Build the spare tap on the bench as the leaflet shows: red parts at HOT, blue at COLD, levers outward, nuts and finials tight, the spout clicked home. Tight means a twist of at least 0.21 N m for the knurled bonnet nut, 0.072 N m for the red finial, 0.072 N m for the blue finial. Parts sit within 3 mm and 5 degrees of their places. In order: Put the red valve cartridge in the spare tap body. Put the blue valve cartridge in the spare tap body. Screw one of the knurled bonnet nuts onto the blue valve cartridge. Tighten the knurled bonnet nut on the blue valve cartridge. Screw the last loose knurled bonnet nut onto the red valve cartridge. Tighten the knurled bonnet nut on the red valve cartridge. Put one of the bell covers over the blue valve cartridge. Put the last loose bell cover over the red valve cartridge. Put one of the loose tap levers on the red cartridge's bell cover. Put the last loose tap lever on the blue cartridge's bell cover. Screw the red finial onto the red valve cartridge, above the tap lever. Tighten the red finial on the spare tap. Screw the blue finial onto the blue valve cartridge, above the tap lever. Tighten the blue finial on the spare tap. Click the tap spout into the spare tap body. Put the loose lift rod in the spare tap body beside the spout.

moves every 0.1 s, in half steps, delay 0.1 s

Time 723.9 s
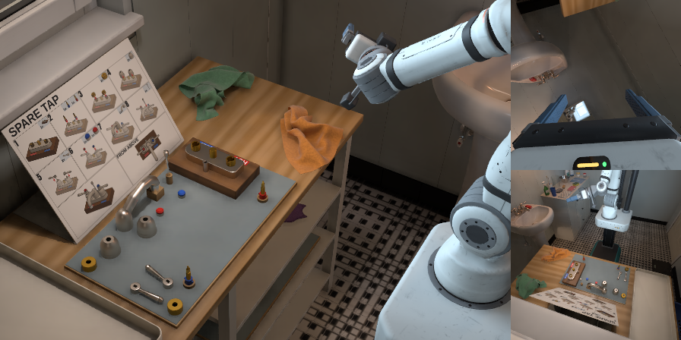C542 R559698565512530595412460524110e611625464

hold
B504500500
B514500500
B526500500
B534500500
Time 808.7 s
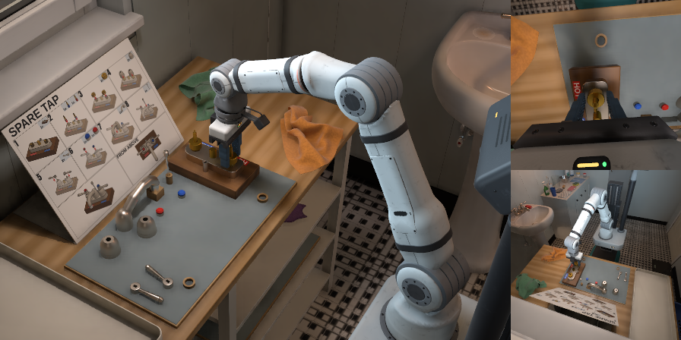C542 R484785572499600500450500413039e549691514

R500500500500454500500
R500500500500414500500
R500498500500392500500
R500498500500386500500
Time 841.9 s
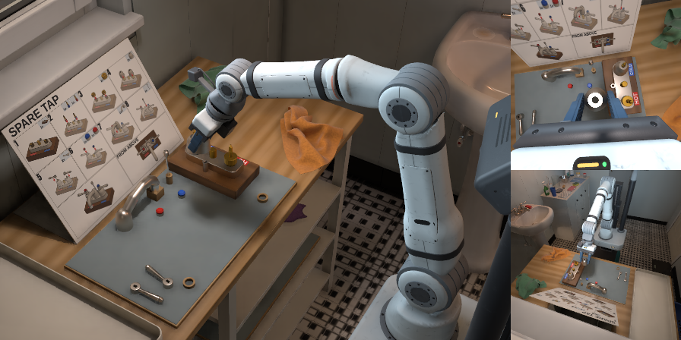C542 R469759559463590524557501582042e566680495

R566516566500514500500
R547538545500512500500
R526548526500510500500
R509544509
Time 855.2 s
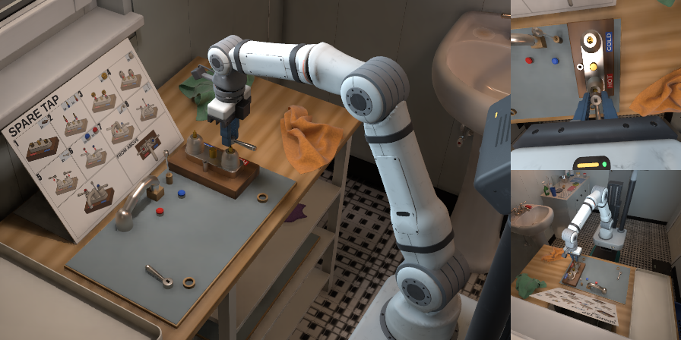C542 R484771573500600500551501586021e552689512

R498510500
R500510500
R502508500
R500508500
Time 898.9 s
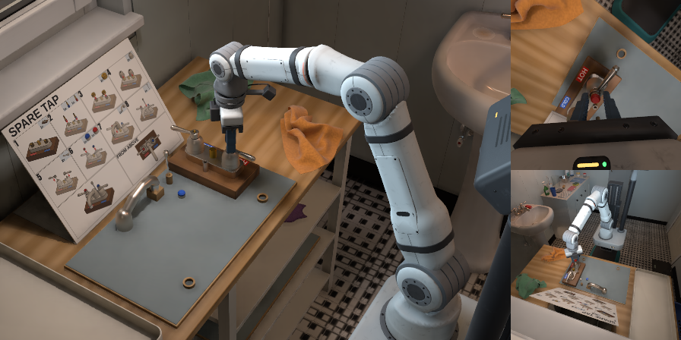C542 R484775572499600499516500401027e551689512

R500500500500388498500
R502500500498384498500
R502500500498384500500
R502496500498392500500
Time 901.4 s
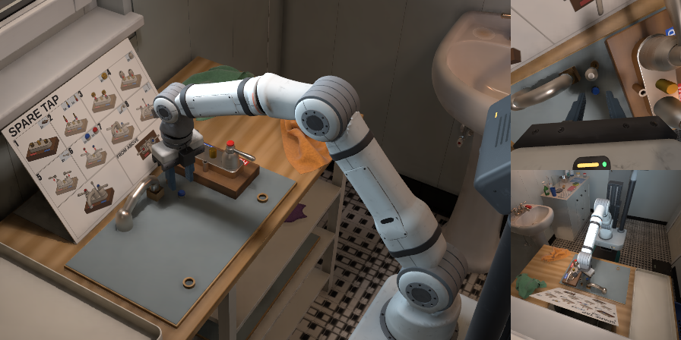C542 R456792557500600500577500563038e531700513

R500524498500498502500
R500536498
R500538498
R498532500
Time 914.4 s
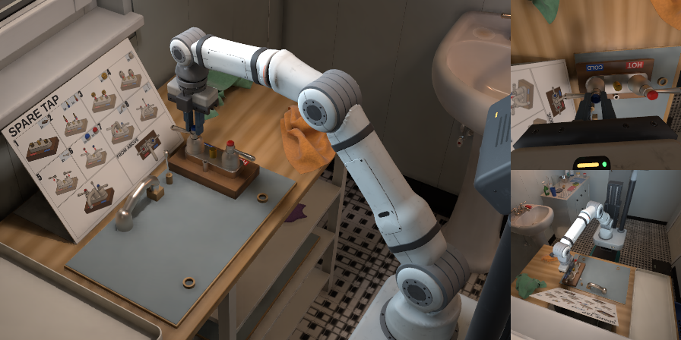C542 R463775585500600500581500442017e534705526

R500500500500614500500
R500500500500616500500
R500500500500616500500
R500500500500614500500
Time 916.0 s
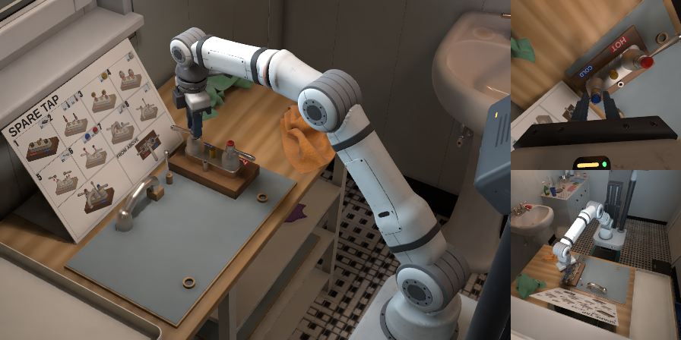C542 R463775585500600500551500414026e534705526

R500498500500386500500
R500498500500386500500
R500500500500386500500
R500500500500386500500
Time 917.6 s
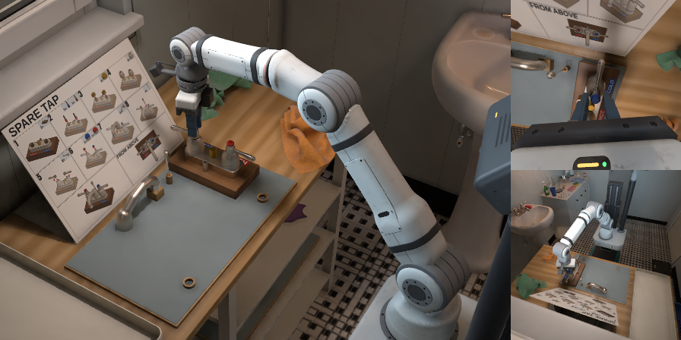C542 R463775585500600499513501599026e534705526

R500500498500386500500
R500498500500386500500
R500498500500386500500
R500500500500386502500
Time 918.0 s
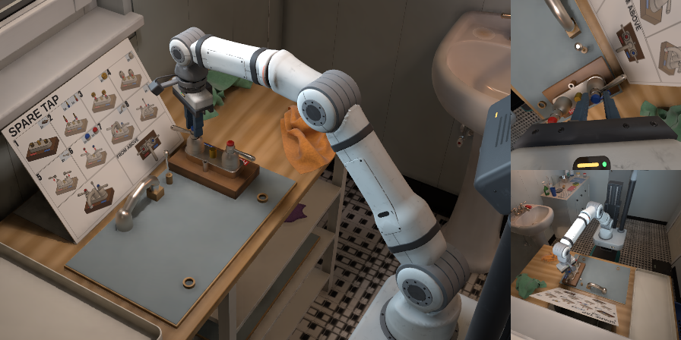C542 R462775585500600499436501577026e533705526

R500500500500386502500
R502500500500386500500
R500500500502386500500
R500498500500386500500
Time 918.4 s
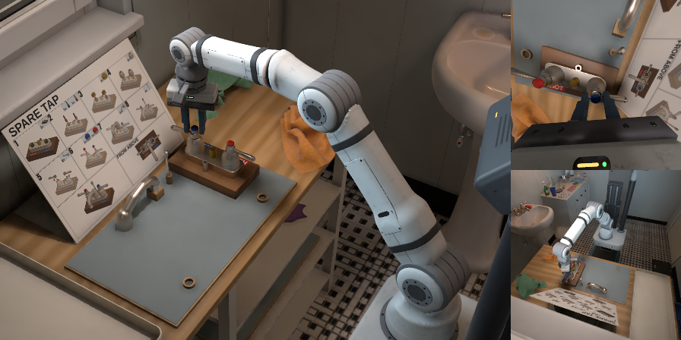C542 R463775585500600499400500506026e533705526

R500498500500392500500
R500500500500430500500
hold
hold
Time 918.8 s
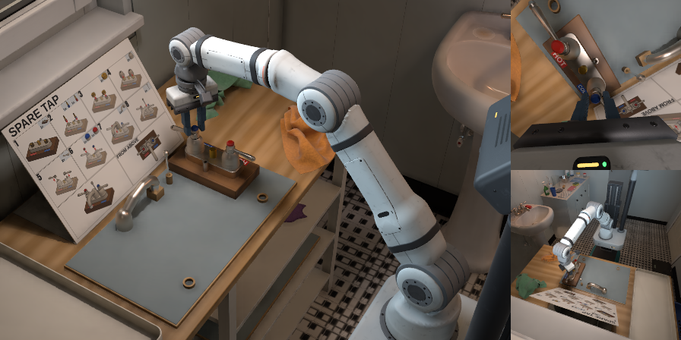C542 R462775585500600500415500447026e533705526

R500500500500500500485
hold
hold
hold
hold
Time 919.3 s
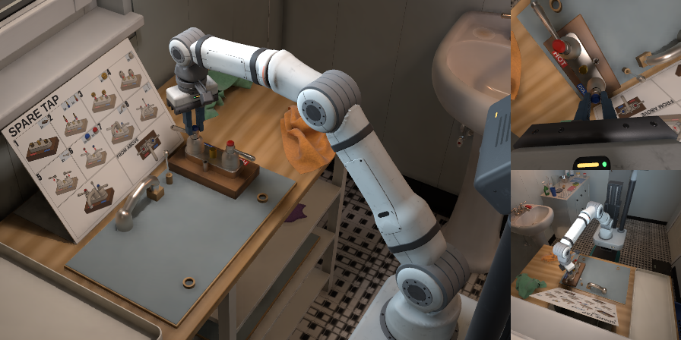C542 R463775585500600500415500447017e533705526

hold
R500500500500508502493
R500500500500546500500
R500500500500588500500
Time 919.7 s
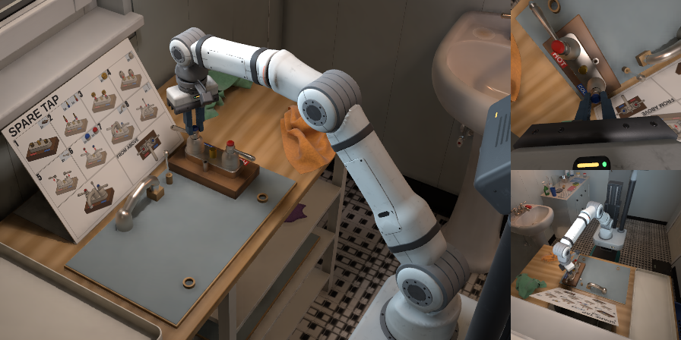C542 R463775585500600500413500452017e534705526

R500500500500610500500
R500500500500614500500
R500500500500614500500
R500500500500614500500
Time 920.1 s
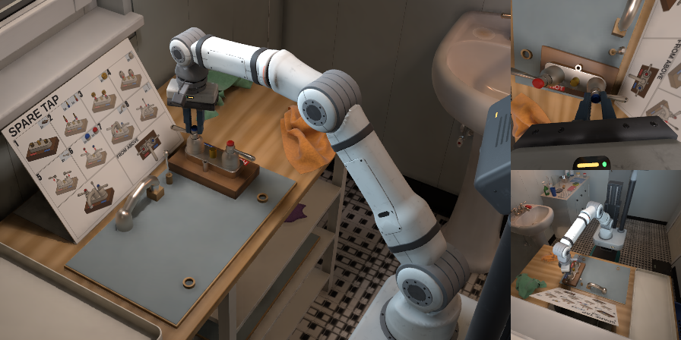C542 R463775585500600500404500527017e534705526

R500500500500614500500
R500500500500614500500
R500500500500614500500
R500500500500614500500
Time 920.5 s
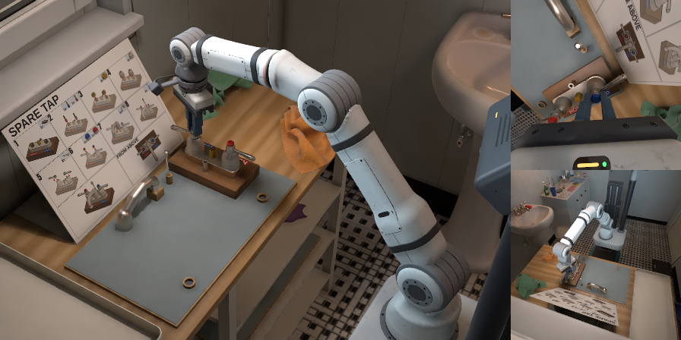C542 R463775585500600499454500589017e534705526

R500498500500614500500
R500498500500614500500
R500498500500616500500
R500498500500616500500
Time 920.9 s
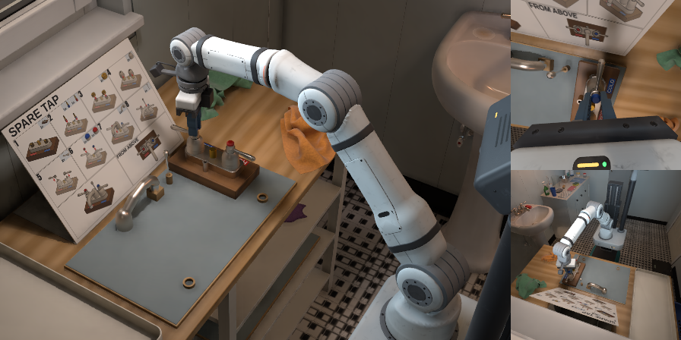C542 R463775585500600499533501594017e534705526

R500498500500614500500
R500498500500614500500
R500498500500614500500
R500498500500614500500
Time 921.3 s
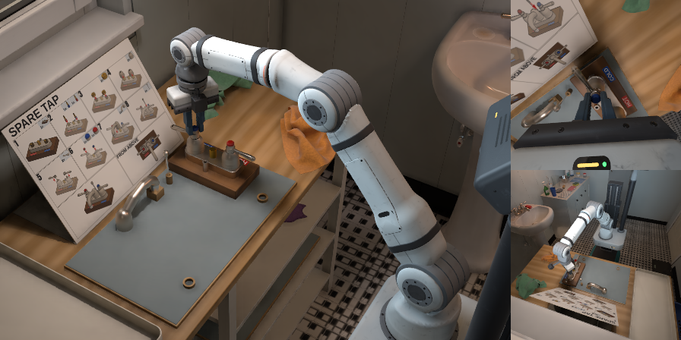C542 R463775585500600500595501530017e534705525

R500498500500614500500
R500498500500614500500
R500498500500614500500
R500498500500614500500
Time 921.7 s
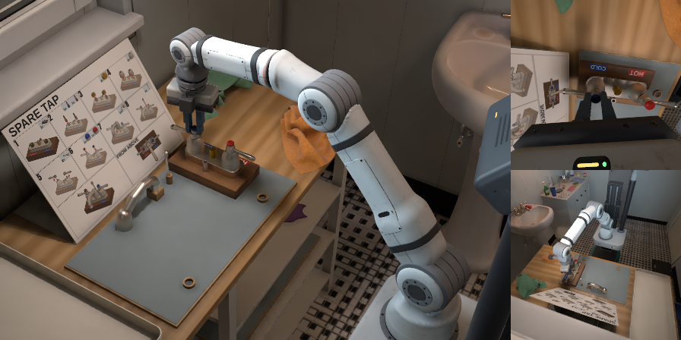C542 R463775585500600500591500460017e534705525

R500498500500614500500
R500498500500616500500
R500498500500616500500
R500498500500614500500
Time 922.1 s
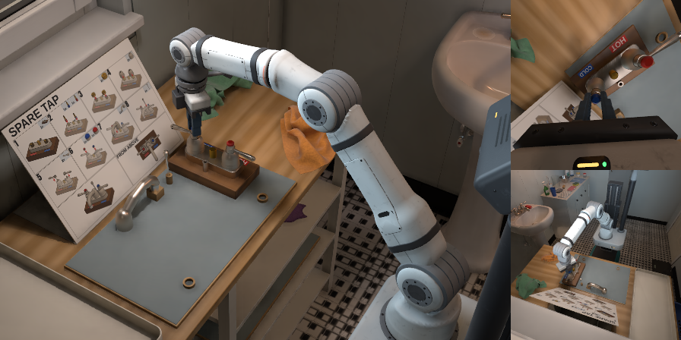C542 R462775585500600500532500405017e534705525

R500498500500614500500
R500498500500606500514
R500498500500568500509
R500498500500528500500
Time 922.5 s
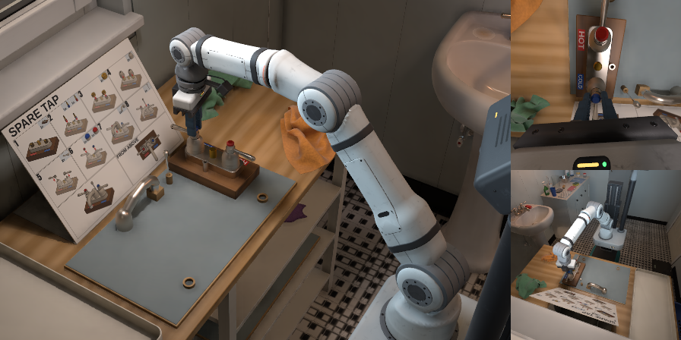C542 R462775585500600500457499410024e534705526

hold
R502500500500492500500
R502500500500454500500
R500500500500414500500
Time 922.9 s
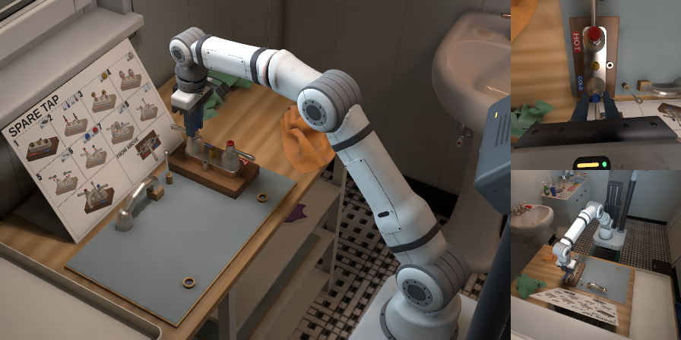C542 R463775585500600499457499410026e534705526

R500500500500392500500
R500500500500396500500
R500498500500432500500
hold
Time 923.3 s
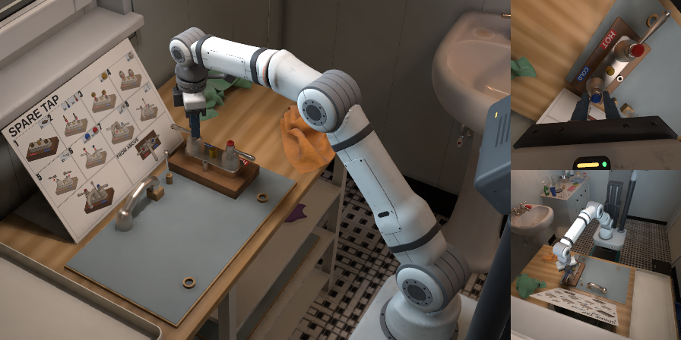C542 R463775585500600500526500403026e534705526

hold
hold
R502500500500456500500
R502500500500410500500
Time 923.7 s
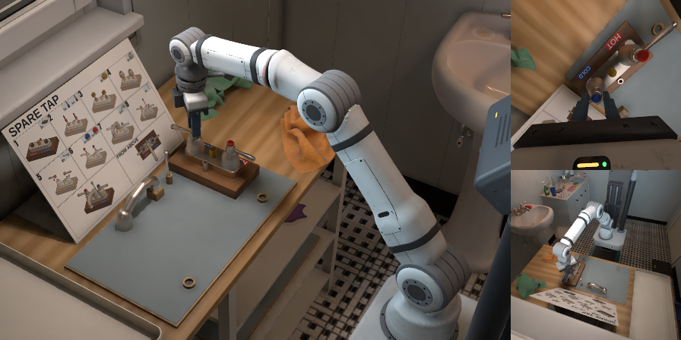C542 R462775585500600500533500406026e533705526

R500500500500390500500
R500500500500388500500
R500500500500388500500
R500498500500388500500
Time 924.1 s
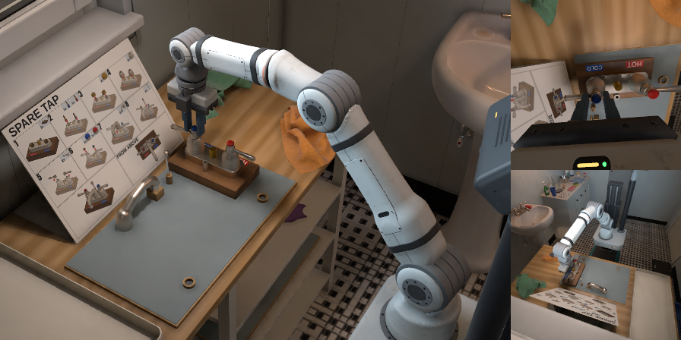C542 R462775585500600500590500457026e533705526

R500498500500388500500
R500500498500388500500
R500500498500388500500
R500500500500388500500
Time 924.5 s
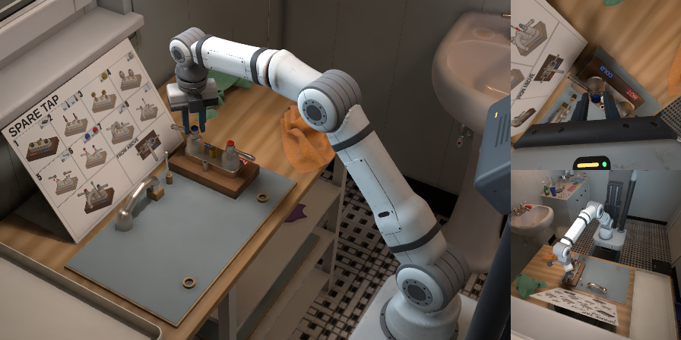C542 R462775585500600500594500535026e534705525

R500500500500388500500
R502500500500388500500
R502498500500388500500
R500500500500388500500
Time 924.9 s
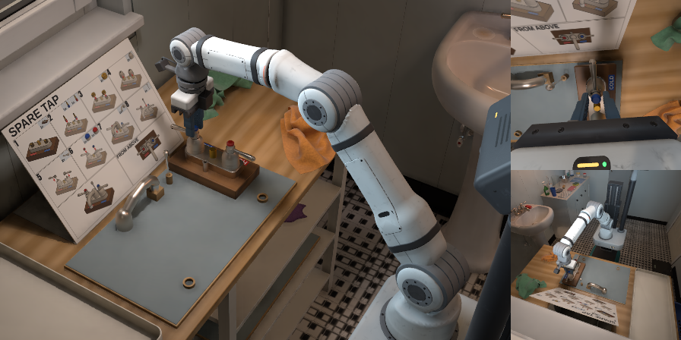C542 R463775585499600500539500592026e534705525

R500500500500388500500
R500500500500388500500
R500498500500388500500
R500500500500388500500
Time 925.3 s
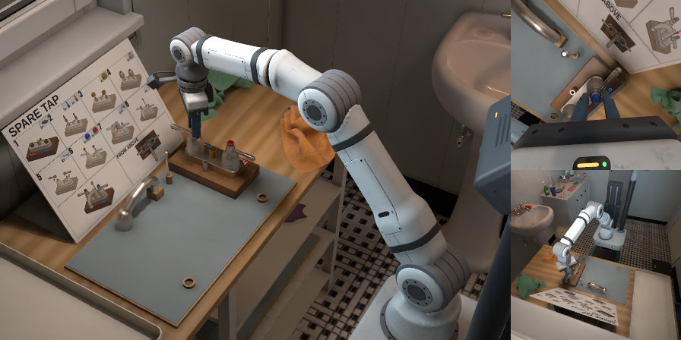C542 R463775585499600499461500592026e534705526

R500500500500388500500
R502498500502390500500
R500498500502390500500
R500498500500396500500
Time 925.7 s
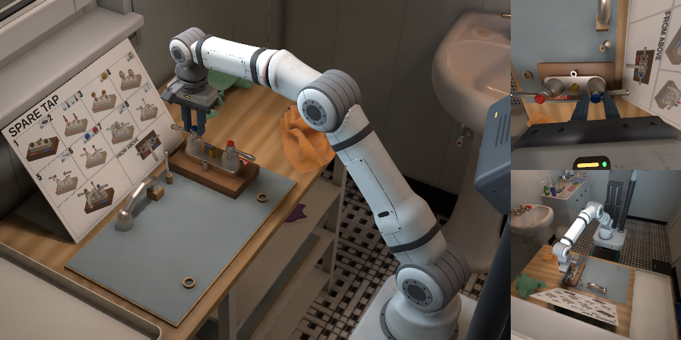C542 R463775585500600500407500536026e534705526

R500502500500432500500
hold
R500498498500496500500
R500498500500500500485
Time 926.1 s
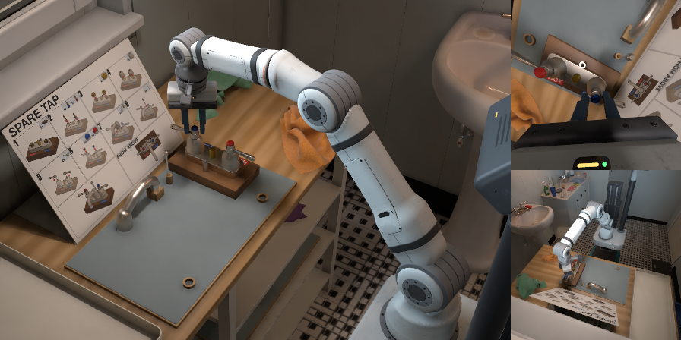C542 R463775585500600500400500497026e534705525

hold
hold
hold
R500500500500508500500
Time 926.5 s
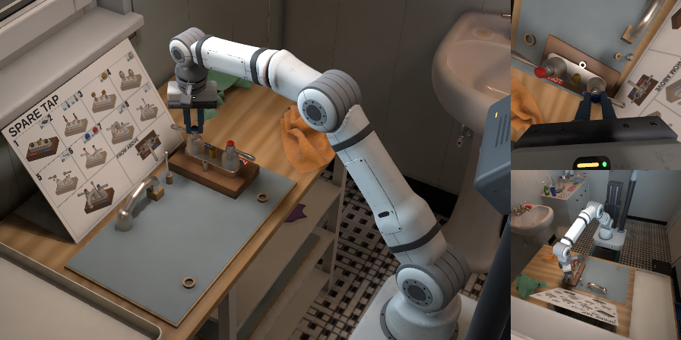C542 R463775585500600500400500497017e534705525

R500500500500544500493
R500500500500586500500
R500500500500608500500
R500500500500612500500
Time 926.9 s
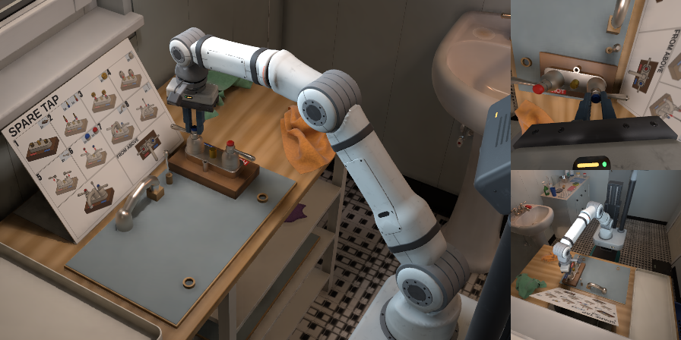C542 R463775585500600500407500537017e534705526

R500500500500612500500
R500500500500612500500
R500500500500614500500
R500500500500614500500
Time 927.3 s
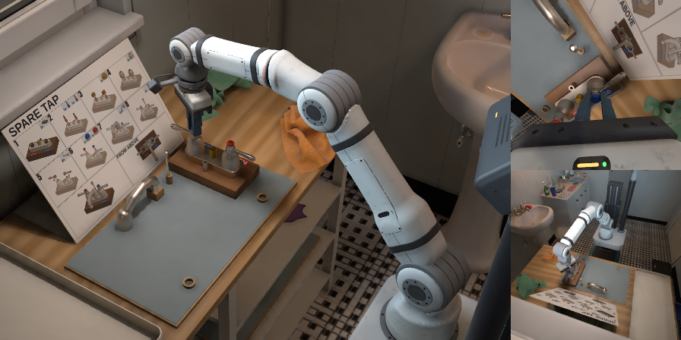C542 R463775585500600499462501593017e533705526

R500500500500612500500
R500500500500612500500
R500498500500612500500
R500498500500614500500
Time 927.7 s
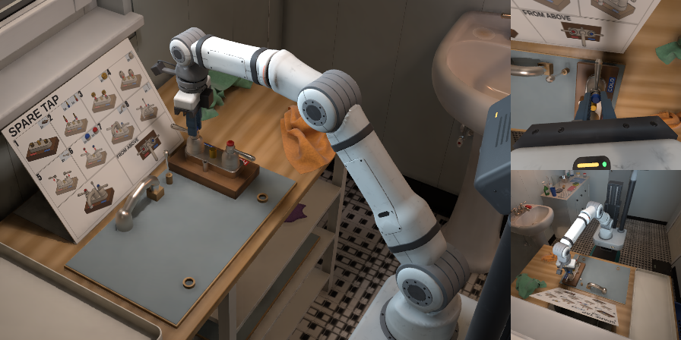C542 R463775585500600499541501591017e534705526

R500498500500614500500
R500498500500612500500
R500498500500612500500
R500498500500612500500
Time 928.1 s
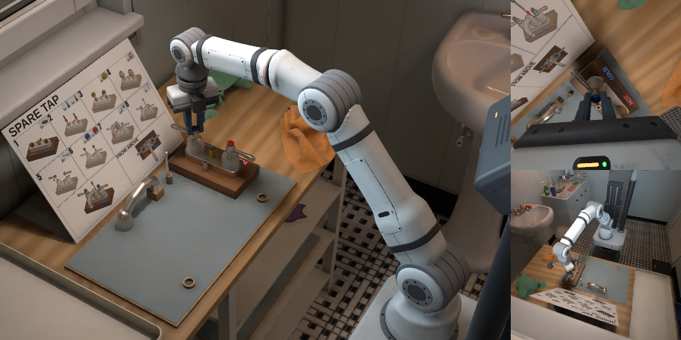C542 R463775585500600499594501533017e534705526

R500498500500614500500
R500498500500614498500
R500498500500612498500
R500498500500612500500
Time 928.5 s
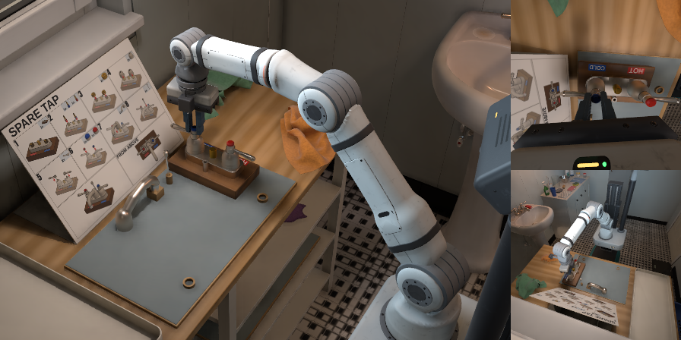C542 R463775585500600499584500445017e534705526

R500498500500612500500
R500498500500612500500
R500498500500614500500
R500498500500608500500
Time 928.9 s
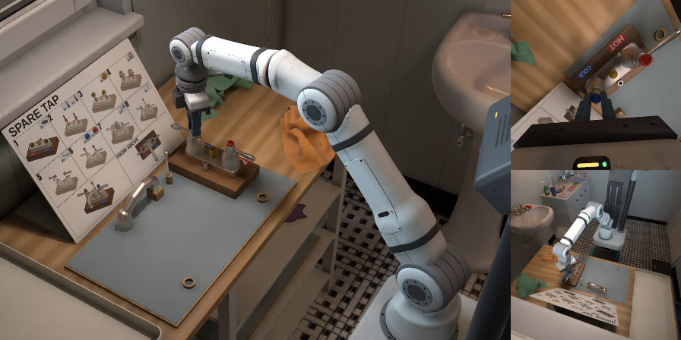C542 R462775585500600499518499402018e534705526

R500498500500568500500
R500500500500526500500
hold
R500500500500502500500
